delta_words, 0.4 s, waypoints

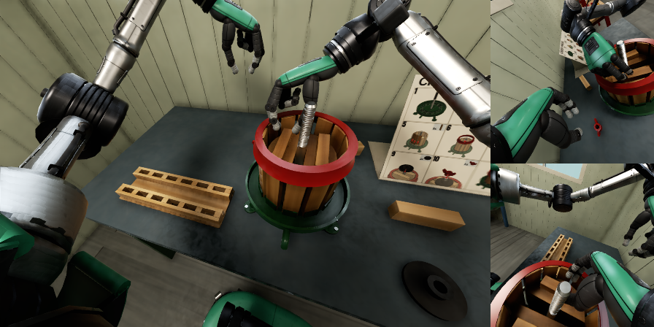R 66 215 304, -22 93 -29, -93 -12 35, 25, tips 14 22 124, 23 62 126, 6 61 125, -10 42 56, -22 42 51. L -13 148 474, 0 100 0, -100 0 -3, 26, tips 14 -22 124, 24 -62 125, 7 -62 125, -10 -42 56, -21 -41 51. Base. Camera 470, -6 73 68, 100 9 0

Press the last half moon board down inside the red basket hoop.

R left 28 up 18 near 3 tipaway 6 ccw 1 tipright 3 open 1t500500500i500500500m500500500r501500500l500499501 L right 0 open 1t500500500i500499500m500500500r500500500l500501501 B500500500
